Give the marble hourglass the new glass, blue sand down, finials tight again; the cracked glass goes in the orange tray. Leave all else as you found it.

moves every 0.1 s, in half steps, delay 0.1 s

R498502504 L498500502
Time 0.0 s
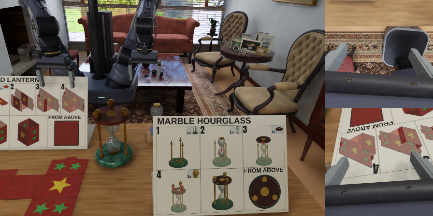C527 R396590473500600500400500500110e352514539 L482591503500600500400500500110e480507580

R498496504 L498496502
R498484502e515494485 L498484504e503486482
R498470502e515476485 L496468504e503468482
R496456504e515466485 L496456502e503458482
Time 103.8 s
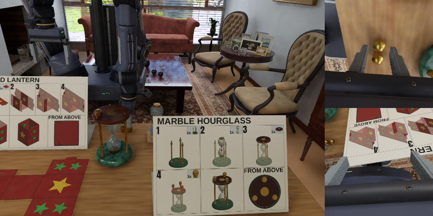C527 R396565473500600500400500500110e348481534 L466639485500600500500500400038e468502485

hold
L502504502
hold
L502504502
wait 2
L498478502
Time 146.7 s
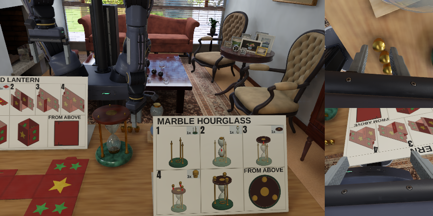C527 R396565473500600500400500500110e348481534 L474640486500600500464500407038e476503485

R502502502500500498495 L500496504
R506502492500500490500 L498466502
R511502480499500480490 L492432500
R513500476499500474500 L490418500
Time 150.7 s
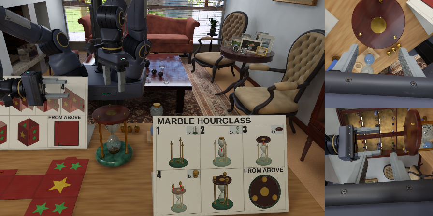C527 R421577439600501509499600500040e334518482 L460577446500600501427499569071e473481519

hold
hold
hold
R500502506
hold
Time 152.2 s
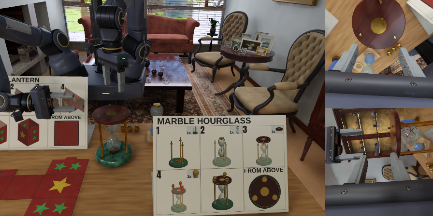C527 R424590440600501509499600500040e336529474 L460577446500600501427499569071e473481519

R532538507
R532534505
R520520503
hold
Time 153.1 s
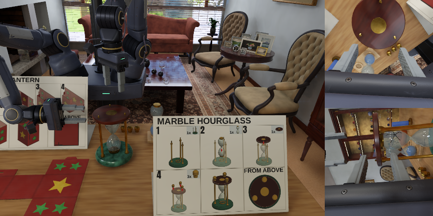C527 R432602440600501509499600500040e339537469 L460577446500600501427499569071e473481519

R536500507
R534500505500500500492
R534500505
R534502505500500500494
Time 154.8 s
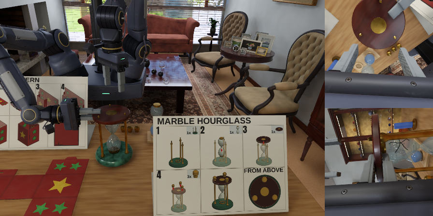C527 R447602441600500509500600500012e347540466 L460577446500600501427499569071e473481519

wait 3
R500500504
R500498506
R500496506
R500494502
R500494502 L500500504
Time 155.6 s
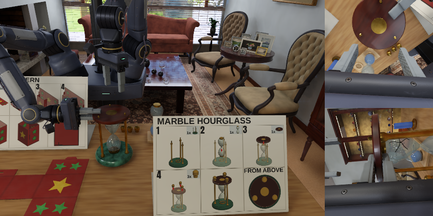C527 R447601442600500509499600500012e347539466 L460577446500600501427499569071e473482519

R498494502
R500494504
R500496504
hold
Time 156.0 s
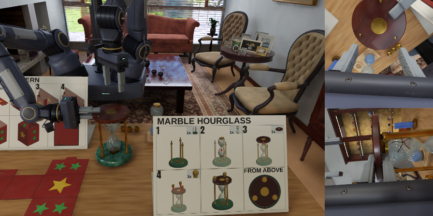C527 R447600441600501509499600500012e347538467 L460577446500600501427499569071e473482519

hold
R500496504
R500494502
R500492502
R500492504
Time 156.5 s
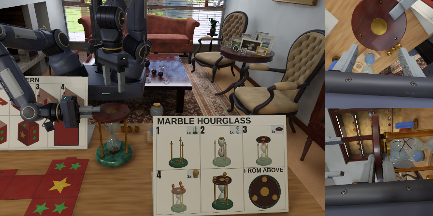C527 R447600441600500509499600500012e347537467 L460577446500600501427499569071e473482519

R500492504
R500494504
R500492504
R500492504
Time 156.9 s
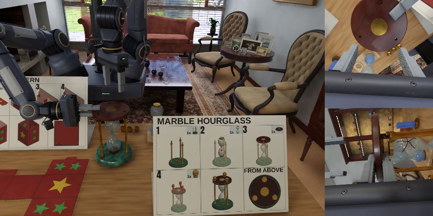C527 R447598441600501509499600501012e347536467 L460577446500600501427499569071e473482519

R500492504
R500492502
hold
hold
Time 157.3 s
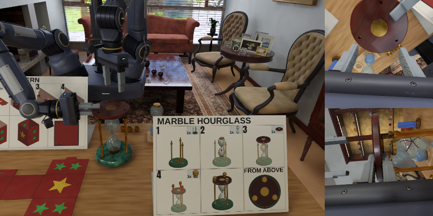C527 R447596442600500509499600500012e347535468 L460577446500600501427499569071e473482519

hold
R492490504
R484480501
R470480501
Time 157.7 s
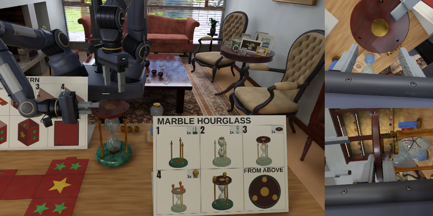C527 R446595441600500509500600500012e346534468 L460577446500600501427499569071e473482519

R458486501
R446494498
R442500498
R438500498
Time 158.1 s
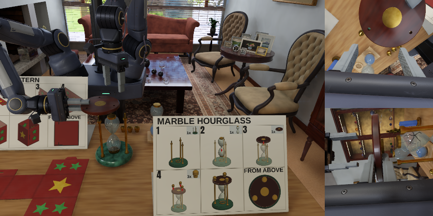C527 R436592440600500509499600500012e341531471 L460577446500600501427499569071e473482519

R438498498
R438498496
R440498496
R438498496
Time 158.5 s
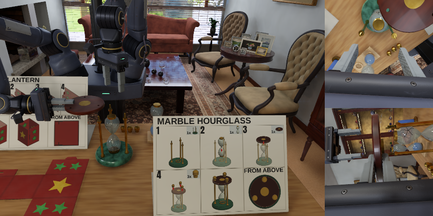C527 R422592439600501509499600500012e335529475 L460577446500600501427499569071e473482519

R438500498e488512500
R438500498
R438502496
R440502496
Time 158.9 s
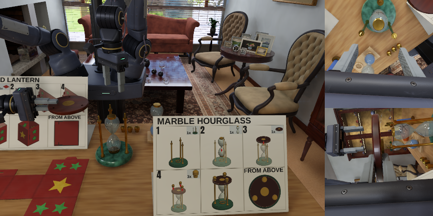C527 R410592438600500509499600500012e330528478 L460577446500600501427499569071e473481518

R442500498
R464500501
hold
hold
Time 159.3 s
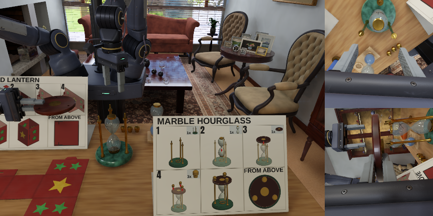C527 R399592437600500509500600500012e326528480 L459577446500600501427499569071e473481518

hold
hold
hold
L494534496e466520449
L488568490
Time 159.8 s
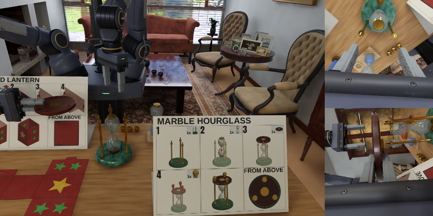C527 R399592437600500509500600500012e326528480 L460577446500600501427499569071e473481518

L486582488
L488578492498500500503
L492576496
L496570498500500500496
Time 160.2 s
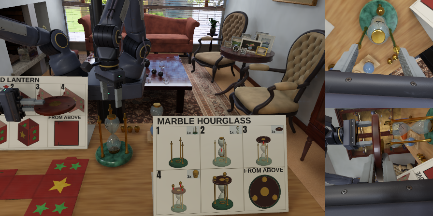C527 R399592437600500509500600500012e326528480 L457593443500600501427499569071e466485508

L500564500
L500558502
L500548504
L502540504e484534455
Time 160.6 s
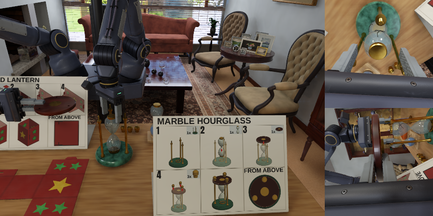C527 R399592437600500509500600500012e326528480 L456607442500600501427499569068e463491499

L502532504
L502524502
L502512502
L500504502
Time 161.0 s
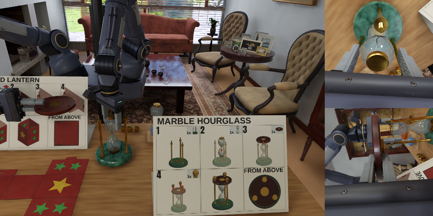C527 R399592437600500509500600500012e326528480 L456614442500600501427499569067e461494495

hold
hold
L502500502
L502502498498500500497
hold
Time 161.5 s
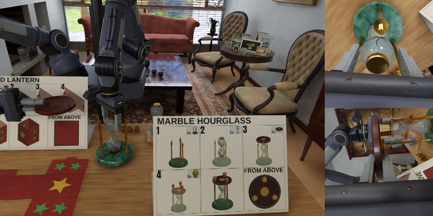C527 R399592437600500509500600500012e326528480 L456615442500600501427499569067e461494495

hold
L502500504
hold
L502500502500500500497
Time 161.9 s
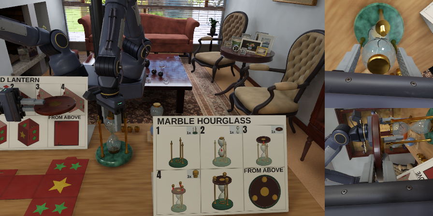C527 R399592437600500509500600500012e326528480 L456615441500600500427500569064e461494495

hold
L502500504500500500497
hold
L502500504500500500497
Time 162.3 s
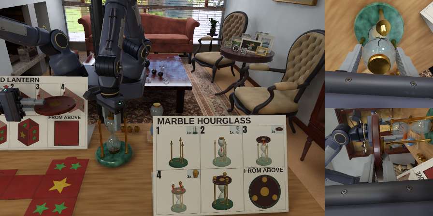C527 R399592437600500509500600500012e326528480 L456615441500600500427500569058e461494495

L500502502
L500502502500500500497
hold
L502500504500500500497
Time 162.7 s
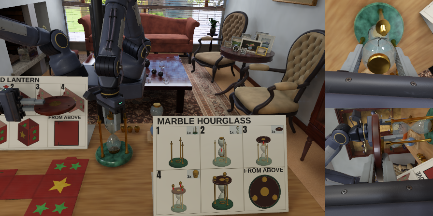C527 R399592437600500509500600500012e326528480 L456615441500600501427499569055e461494495

L502500504500500500497
L502500502500500500497
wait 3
L500492504
L500484504498500500497
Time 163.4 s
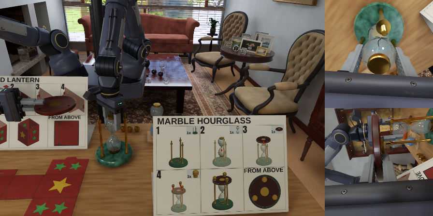C527 R399592437600500509500600500012e326528480 L456615441500600501427499569055e461494495

L502482502
L502482502500500500500
L502480502
L502482502
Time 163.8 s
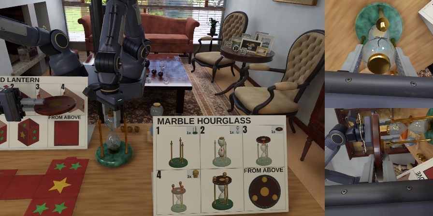C527 R399592437600500509500600500012e326528480 L456611441500600500427499569055e462493497

L502490502
hold
hold
L502500504
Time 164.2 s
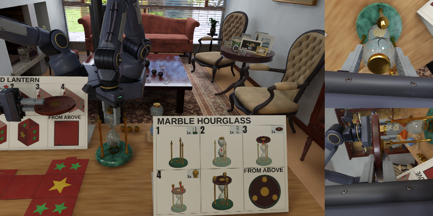C527 R399592437600500509500600500012e326528480 L456609441500600501427499569055e462492498

hold
hold
hold
L502500502
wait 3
L502462504
L504426506
L502408504
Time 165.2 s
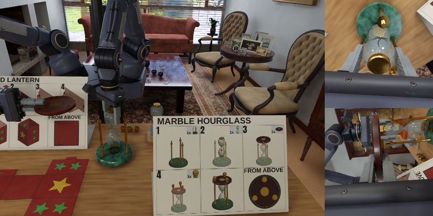C527 R399592437600500509500600500012e326528480 L457606441500600501427499569055e463490500

L500414504
L500412500e502492512
L502412500
L502410502
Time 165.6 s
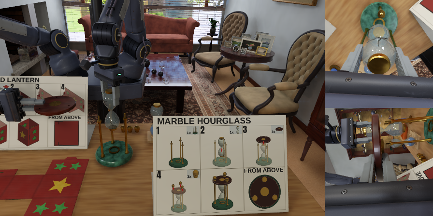C527 R399592437600500509500600500012e326528480 L457587441500600500427499569055e468484511

L504412506
L512422510
L520434513500502500500
L537454517500508498500
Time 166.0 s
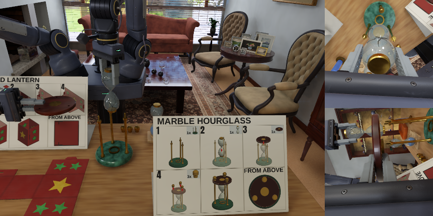C527 R399592437600500509500600500012e326528480 L457570441500600500427499569055e472481519

L555474524500514494500
L569492530502516492500
L577502533502518492500
L581506535502518494500
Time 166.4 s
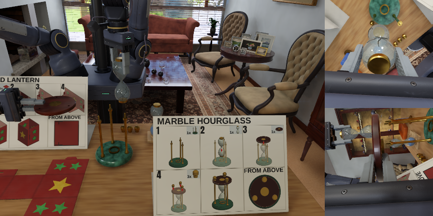C527 R399592437600500509500600500012e326528480 L468561446503600501434501575055e479480525

L579506535502518494500
L579504535500518492500
L581504535500518492500
L579502535502518492500
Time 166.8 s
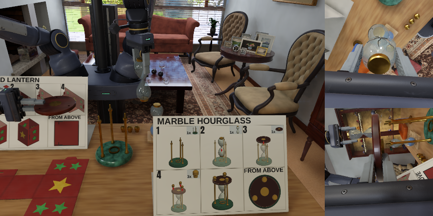C527 R399592437600500509500600500012e326528480 L486563452508600501445503584055e488480531

L579500533502518494500
L581500533500518494500
L581500535500518492500
L579502537502518492500
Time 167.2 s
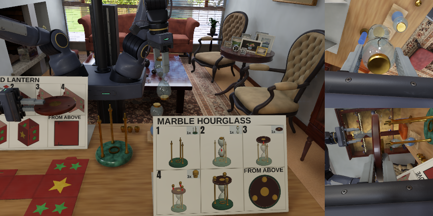C527 R399592437600500509500600500012e326528480 L504563458513599501458505590055e494481538

L579504537502518492500
L577508535500516492500
L577512533500516492500
L577520529502516488500
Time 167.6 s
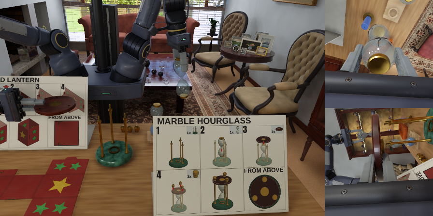C527 R399592437600500509500600500012e326528480 L521564465518598499470506595055e498482544

L579528523505514482500
L575538521505514478500
L573546521505514478500e471496423
L573548525505514478500
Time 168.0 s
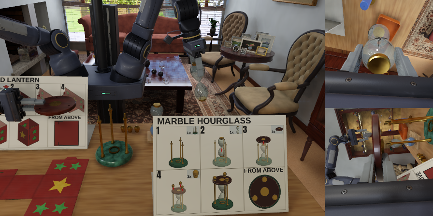C527 R399592437600500509500600500012e326528480 L538570469529596500482506598055e498482543

L573546523505512478500
L573544525505512478500
L575546523505514476500
L573546523503514478500
